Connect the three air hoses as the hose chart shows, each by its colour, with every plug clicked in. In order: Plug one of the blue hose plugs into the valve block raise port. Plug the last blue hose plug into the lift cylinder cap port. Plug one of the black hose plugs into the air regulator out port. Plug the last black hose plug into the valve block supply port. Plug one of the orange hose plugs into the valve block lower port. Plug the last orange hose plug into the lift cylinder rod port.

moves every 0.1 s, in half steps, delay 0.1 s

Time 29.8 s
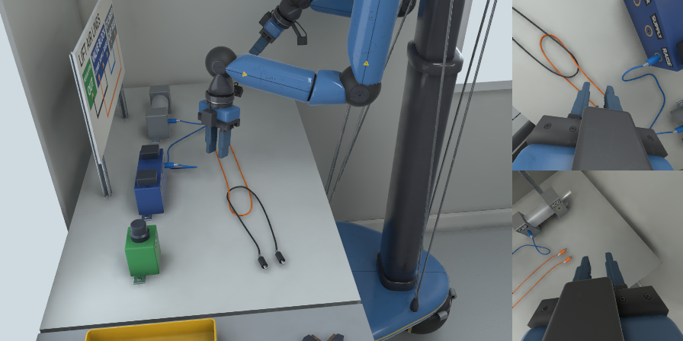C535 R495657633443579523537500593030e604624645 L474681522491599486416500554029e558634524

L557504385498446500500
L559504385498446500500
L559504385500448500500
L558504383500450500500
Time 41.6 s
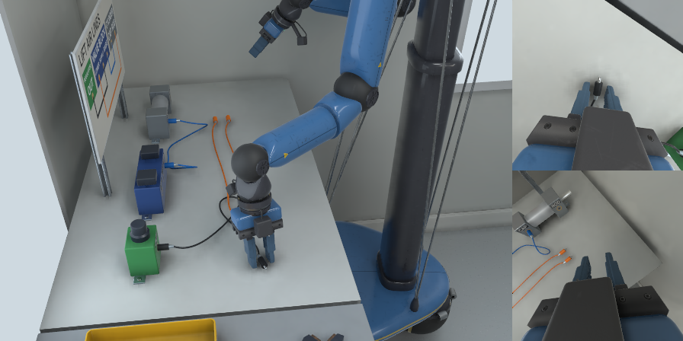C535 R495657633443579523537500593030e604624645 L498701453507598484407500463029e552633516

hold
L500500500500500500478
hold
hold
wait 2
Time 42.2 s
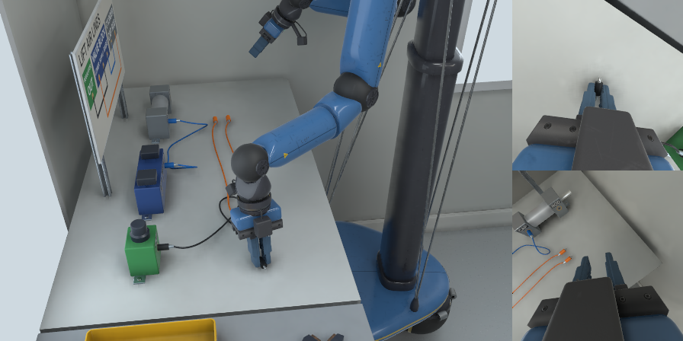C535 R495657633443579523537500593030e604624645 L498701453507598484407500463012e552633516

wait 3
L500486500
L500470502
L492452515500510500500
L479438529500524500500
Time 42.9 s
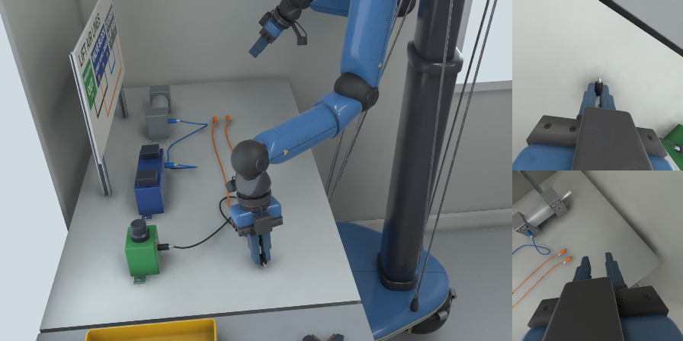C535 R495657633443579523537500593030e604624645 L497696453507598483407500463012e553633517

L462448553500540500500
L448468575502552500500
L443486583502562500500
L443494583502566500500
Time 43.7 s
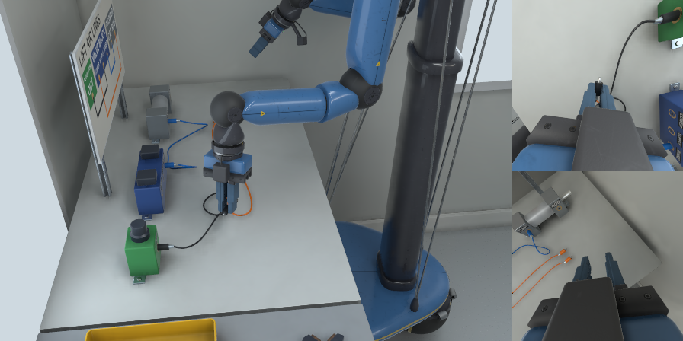C535 R495657633443579523538500593030e604624645 L476686484492598484412501547012e555634522

L446498581502572500500
L446498581502570500500
L445498583502568500500
L443498583500564500500
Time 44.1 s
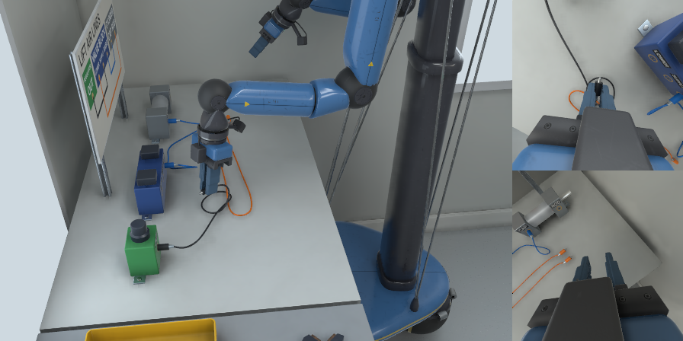C535 R495657633443579523538500593030e604624645 L464686501485598491448500586012e550633522

L444506575502554500500
L447512561502542500500
L451518541502530502500
L458520522500520502500
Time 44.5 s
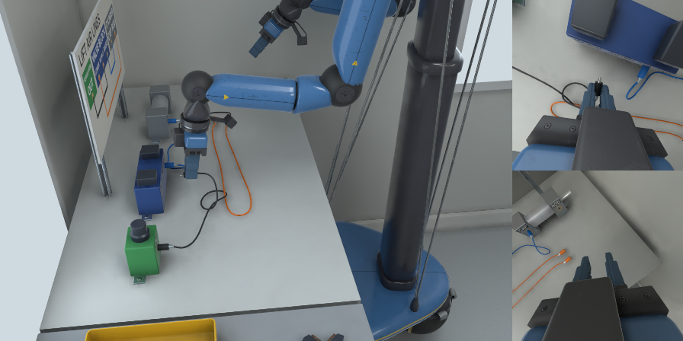C535 R495657633443579523538500593030e604624645 L452687516483598497484500599012e541632523

L471518508500510500500
L484512502
L494506499
hold
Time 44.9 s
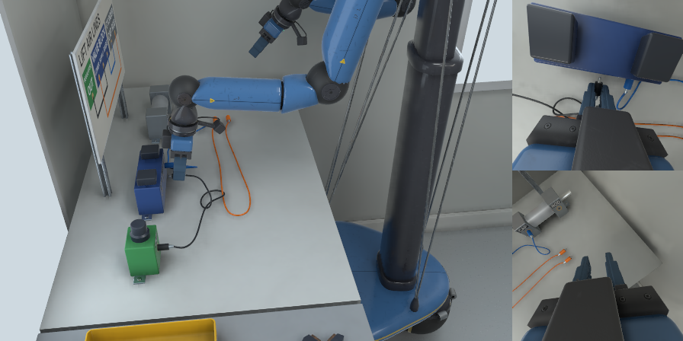C535 R495657633443579523537500593030e604624645 L447691518483599498491500600012e537631523

hold
hold
L494500497
L489500494
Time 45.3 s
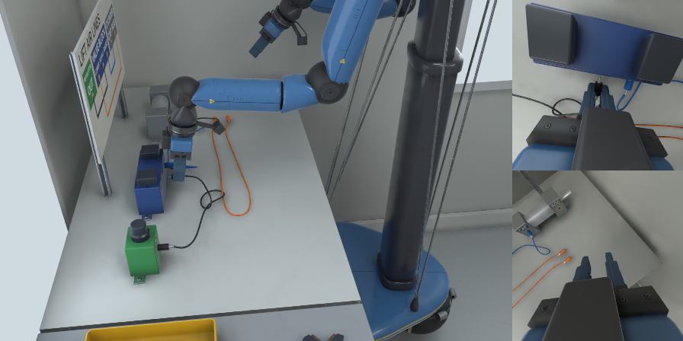C535 R495657633443579523537500593030e604624645 L447691518483598498490500600012e536631523

L482498495
L478498497
L478500497500502502500
L476500496
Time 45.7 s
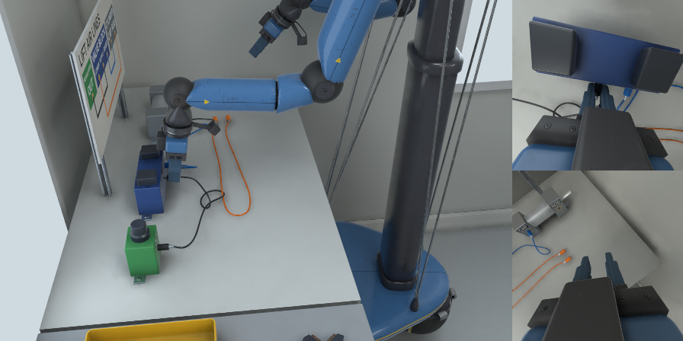C535 R496657633443579523537500593030e604624645 L443691517483599498491500600012e533629523

L474500496
L474500496
hold
hold
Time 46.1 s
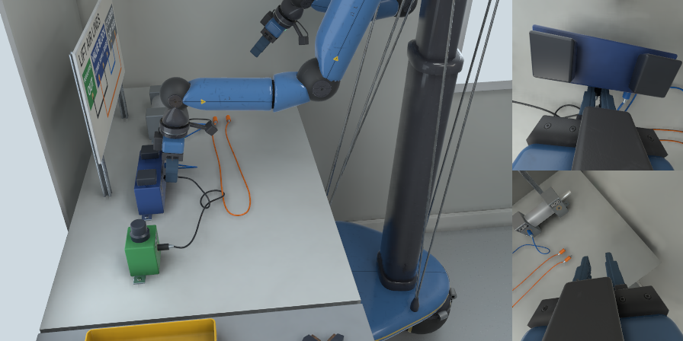C535 R496657633443579523537500593030e604624645 L442691517484599498491500600012e531629522

hold
hold
L486500498
L490500499
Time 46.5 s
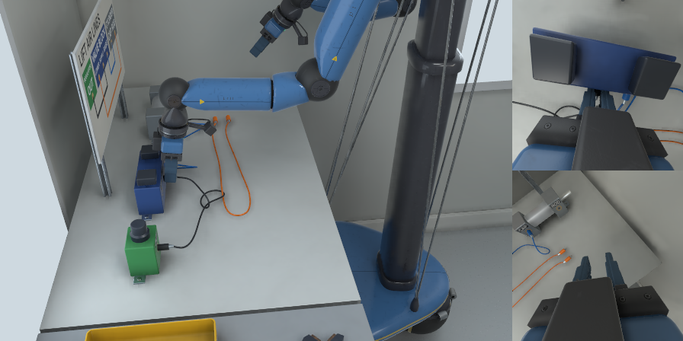C535 R496657633443579523537500593030e604624645 L442691517483599498491500600012e531629522

L494500499
L500500500
L502500500
hold
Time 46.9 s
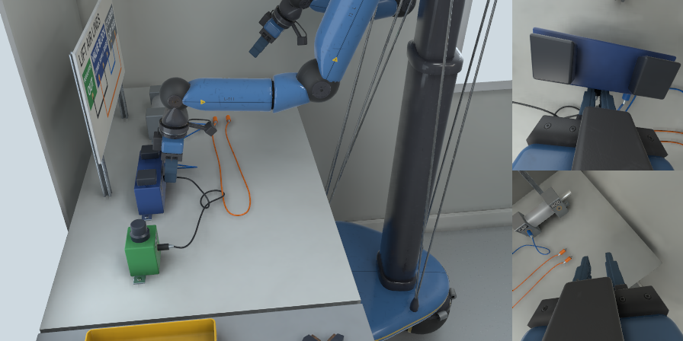C535 R495657633443579523538500593030e604624645 L442691517482598498491500600012e532629523

hold
hold
hold
L502500500500500500517
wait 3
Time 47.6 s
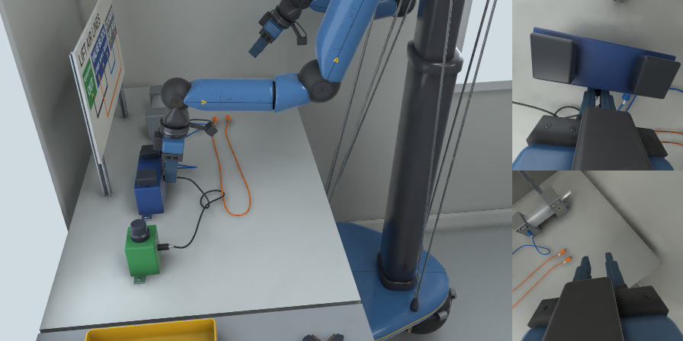C535 R495657633443579523538500593030e604624645 L442691517482598498491500600012e532629523

hold
hold
L500498500
hold
hold
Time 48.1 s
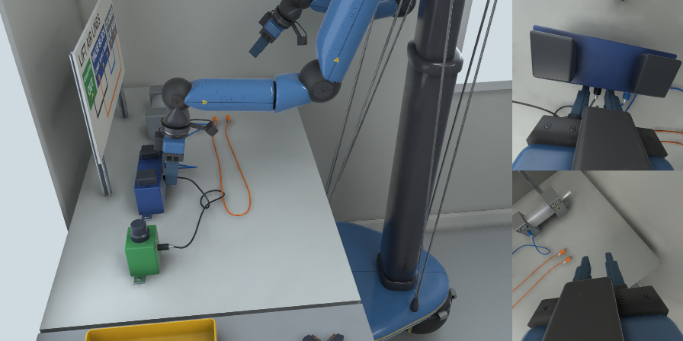C535 R495657633443579523537500593030e604624645 L442691517482598498491500600029e533629523

L506490501
L512476504
L522458517500506500500
L531450535500516498500
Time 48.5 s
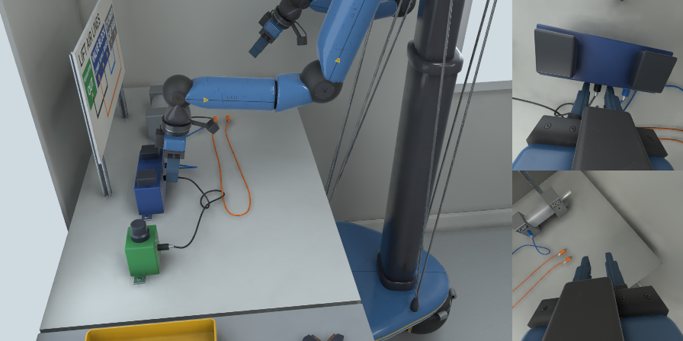C535 R495657633443579523537500593030e604624645 L444687518482598498492500600029e535630523

L532460567500530498500
L530476597500542500500
L526492611500552500500
L522502610500556498500
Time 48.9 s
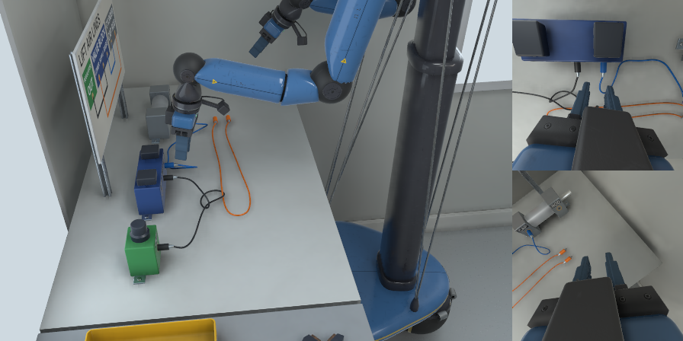C535 R495657633443579523538500593030e604624645 L451680535482598502517501599029e540632526

L520506608502560498500
L519506606502562498500
L519506606500562498500
L521504606500562500500
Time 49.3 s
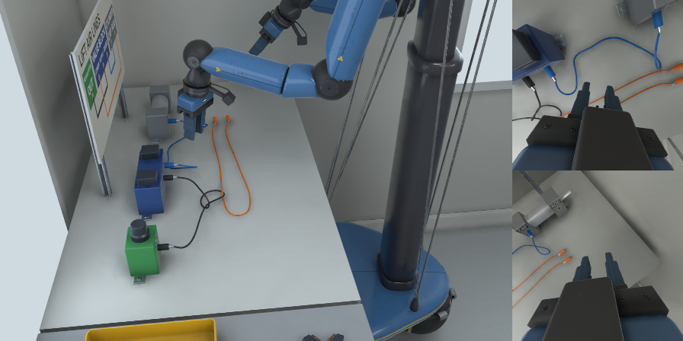C535 R495657633443579523538500593030e604624645 L455681558486599510559500581029e539631531

L521504606502562500500
L521506606502560498500
L519504604500554500500
L519504602500550500500
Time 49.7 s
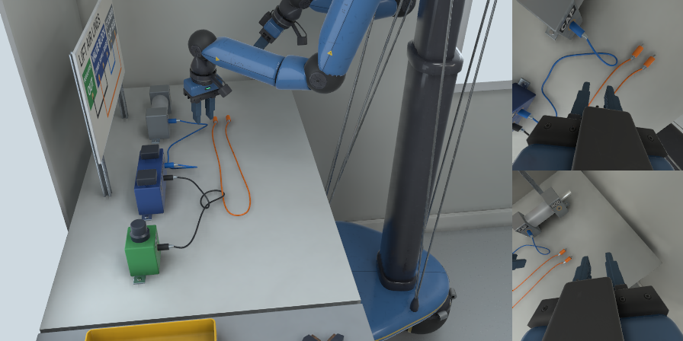C535 R495657633443579523538500593030e604624645 L459682581492599515589500546029e534629538

L519508592502542500500
L515512579502532500500
L512520558500522500500
L508524540500514500500
